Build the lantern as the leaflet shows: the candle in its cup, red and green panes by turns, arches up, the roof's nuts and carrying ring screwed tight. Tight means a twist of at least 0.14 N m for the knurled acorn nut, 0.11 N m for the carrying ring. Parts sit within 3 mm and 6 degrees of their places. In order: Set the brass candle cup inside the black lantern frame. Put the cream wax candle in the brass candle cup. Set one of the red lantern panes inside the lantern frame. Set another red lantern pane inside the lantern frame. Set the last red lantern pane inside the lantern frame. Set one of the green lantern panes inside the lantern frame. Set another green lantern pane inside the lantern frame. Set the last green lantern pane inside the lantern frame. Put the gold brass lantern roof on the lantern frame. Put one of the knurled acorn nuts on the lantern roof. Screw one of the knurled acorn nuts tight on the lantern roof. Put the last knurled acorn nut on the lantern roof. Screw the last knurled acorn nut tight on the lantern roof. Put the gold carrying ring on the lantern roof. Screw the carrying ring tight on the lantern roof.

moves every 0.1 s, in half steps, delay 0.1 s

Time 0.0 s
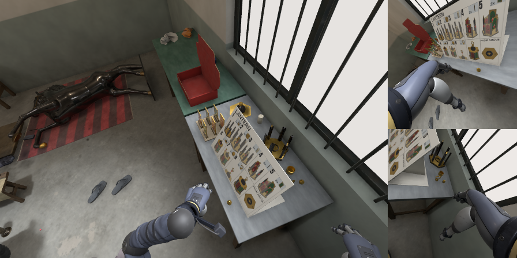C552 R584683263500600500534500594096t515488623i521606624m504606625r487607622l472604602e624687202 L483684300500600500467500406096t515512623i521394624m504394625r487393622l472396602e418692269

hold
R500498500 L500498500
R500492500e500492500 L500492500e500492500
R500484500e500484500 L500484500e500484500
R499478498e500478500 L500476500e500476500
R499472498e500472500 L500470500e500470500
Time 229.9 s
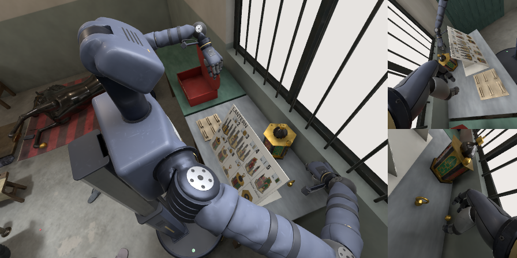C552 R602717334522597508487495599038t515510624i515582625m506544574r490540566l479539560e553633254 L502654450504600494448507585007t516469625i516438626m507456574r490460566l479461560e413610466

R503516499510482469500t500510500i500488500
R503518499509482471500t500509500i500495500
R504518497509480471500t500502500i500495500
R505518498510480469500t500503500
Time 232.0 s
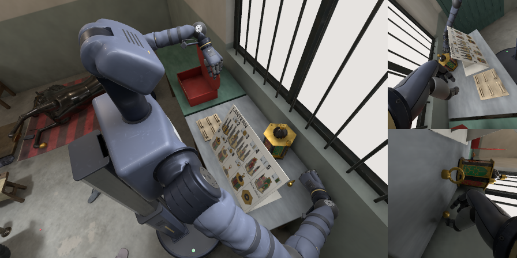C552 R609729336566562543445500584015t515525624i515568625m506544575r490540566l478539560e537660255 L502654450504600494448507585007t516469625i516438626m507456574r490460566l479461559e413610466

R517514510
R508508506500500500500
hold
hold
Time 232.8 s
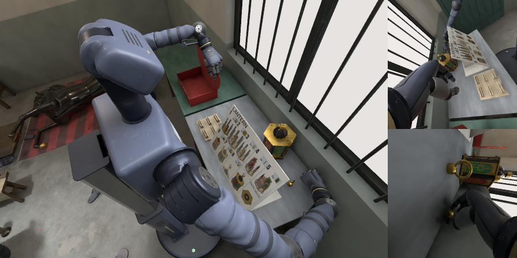C552 R611732338566562543446500584010t517529625i515565626m506544575r490540566l478539560e538662260 L502654450504600494449507585007t516469625i516438626m507456574r490460566l479461560e413610466

Rt499504499i501495499m500500499
Rt499509497i501492497m500500497r500500497l501500498
R505500503t499512496i501491496
Rt499511497i501491497m500500497r500500497l501500497
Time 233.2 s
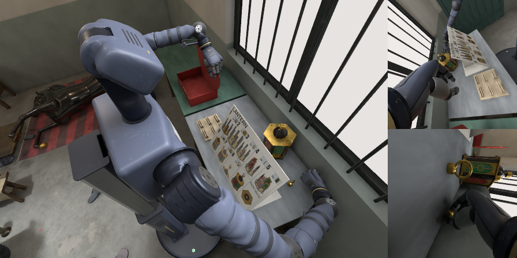C552 R612732338566562543446500584008t517530624i515563625m506544573r490540565l479539558e538662260 L502654450504600494448507585007t516469625i516438626m507456574r490460566l479461559e413610466

Ri502489497m500500497r500500497
Rm500500497r500500497l501500497
Rm500500497r500500497
R501500503
R496494498m500500497r500501497l500500498
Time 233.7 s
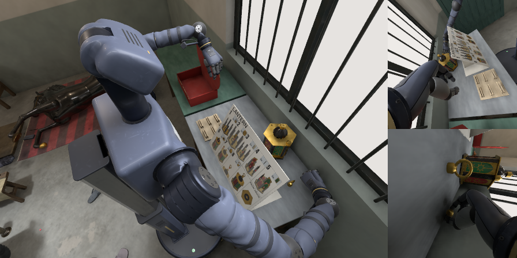C552 R612732338566562543445500584008t517531624i516563625m506544568r490540560l480539555e538662260 L502654450504600494448507585007t516469625i516438626m507456574r490460566l479461560e413610466

R490490493499502502500
R482486487497508505500t499509498i501491498m500500497l500501498
R474484479496514509500t500506499i500494499r499501499l500501499e489482453
R468480474494522513500t500505499i500495499r499502500l500501500
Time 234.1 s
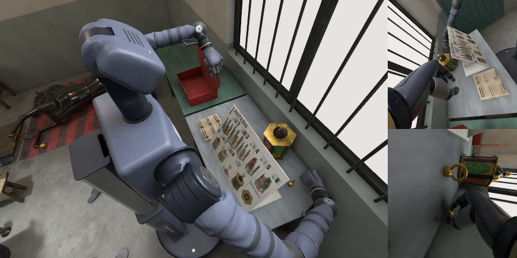C552 R609730336566564540449500586008t515531624i515563626m506544565r490541558l479540552e537661256 L502654451504600494448507585007t516469625i516438626m507456574r490460566l479461560e413610466

R464480472492528516500t501505499m500500501r500501501l500501501
R471484477496528522500m500500502r500500502l500500502
R483490485502526528500i501494498
R493496492506524529500t501506499i501493498
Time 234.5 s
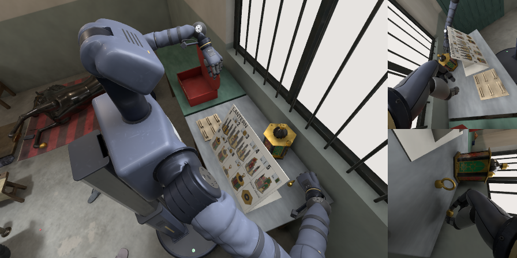C552 R603726331563574525467497594008t516531624i515564626m507544566r490542559l478541554e538652245 L502654450504600494448507585007t516469625i516438626m507456574r490460566l479461559e413610466

R499498493508524530500t501505499i501494499m500500501
R499498493508524530500
R500498491506524529500t500505499m500500501
R501498494507522528500
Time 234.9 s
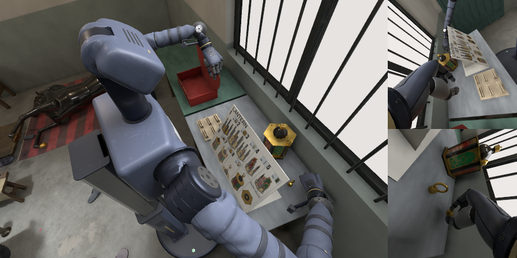C552 R602727329549585519486487598008t516530625i515564626m507544567r490541560l478540554e541647244 L502654450504600494448507585007t516469625i516438626m507456574r490460566l479461560e413610466

R501498494509522528500
R501500494508524530500
R502500492506524529500
R502500492507524528500e512484503
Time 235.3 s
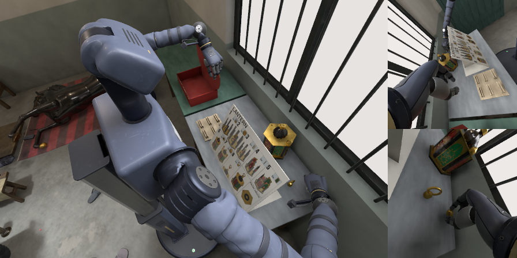C552 R601727327532593517507480598008t516530625i515564626m507544567r490541560l478540554e543644245 L502654450504600494448507585007t516469625i516438626m507456574r490460566l479461560e413610466

R500500491509524528500e510486502
R502498492509522528500
R501500494507522528500
R501502494506524529500
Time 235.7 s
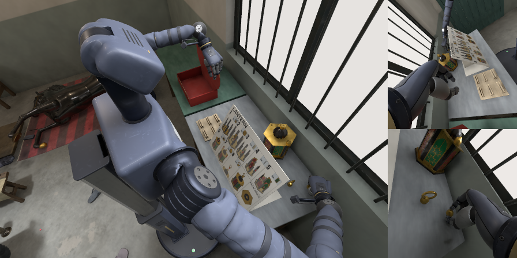C552 R601727326515597518528478594008t516530625i515564626m507544567r490541560l478540554e545641245 L502654450504600494448507585007t516469625i516438626m507456574r490460566l479461560e413610466

R502500492506524529500
R502500492509522528500
R501502489509522528500
R501502489508524530500
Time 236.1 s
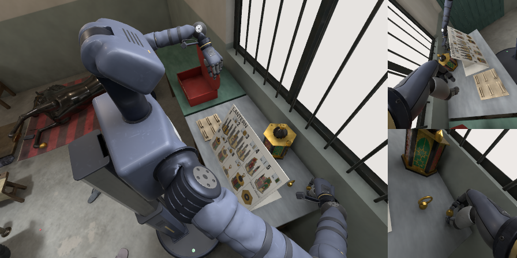C552 R600727324497597523548481586008t516530625i515564626m507544567r490541560l478540554e546640246 L502654450504600494448507585007t516469625i516438626m507456574r490460566l479461559e413610466

R500502491506524529500
R502502492507524528500
R502502492507522528500
R500504491507522528500 L500500500
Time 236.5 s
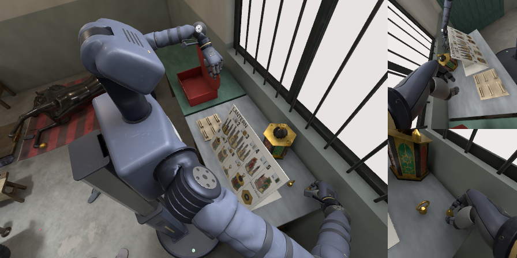C552 R600728322481594530565489575008t516530625i515564626m507544567r490541560l478540554e546640246 L502654450504600494448507585007t516469625i516438626m507456574r490460566l479461560e413610466

R500504491507522528500e494512499
R499502493507518523500
R499502493504512515500
R499500497501506507500
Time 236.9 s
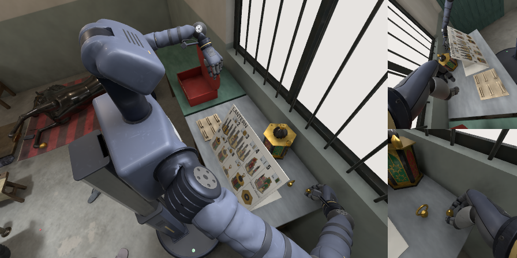C552 R599728321470587538576499564008t516530625i515564626m507544567r490541560l478540554e545642247 L502654450504600494448507585007t516469625i516438626m507456574r490460566l479461560e413611466

hold
hold
hold
R501506498
R499512497
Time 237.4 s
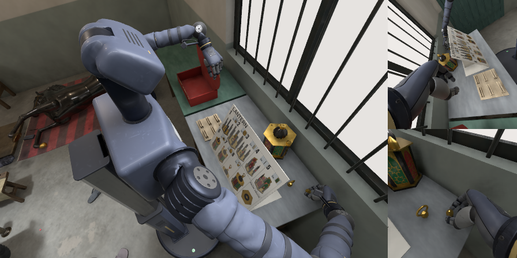C552 R599728321468587538577500563008t516530625i515564626m507544567r490541560l478540554e546642247 L502654450504600494448507585007t516469625i516438626m507456574r490460566l479461560e413610466

R498514499
R499514502
hold
Rt501504499i500496499
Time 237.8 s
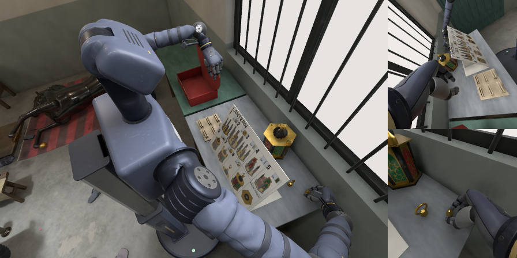C552 R599731321468587538577500563008t516530625i515564626m507544567r490541560l478540554e545644248 L502654450504600494448507585007t516469625i516438626m507456574r490460566l479461560e413610466

R498500499t500501500i500499500
Rt500499500i500501500
Rt500498500i500502500
Rt500496500i500503500
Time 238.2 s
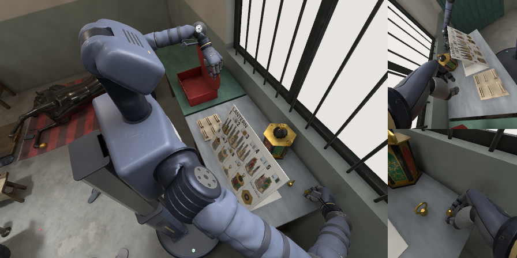C552 R599732321468587538577500563009t516530625i515565626m507544567r490541560l478540554e545644248 L502654450504600494448507585007t516469625i516438626m507456574r490460566l479461559e413610466

Rt500495500i500504500
Rt500494500i500505500m500500502r500500502l500500502
Rt499497499i500503499m500499504r500498503l501498503
Rr500498503
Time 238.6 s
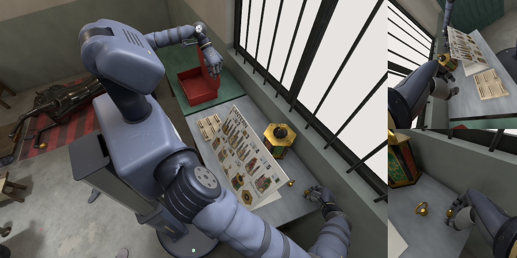C552 R599732321468587538577500563017t516525625i515569626m507544568r490541560l478540555e545644248 L502654450504600494448507585007t516469625i516438626m507456574r490460566l479461560e413610466

Rm500499503r500499503l501499503
Rm500500502
Rm500500502r500500502
Rr500500502
Rm500501502l500500501
hold
R500496500
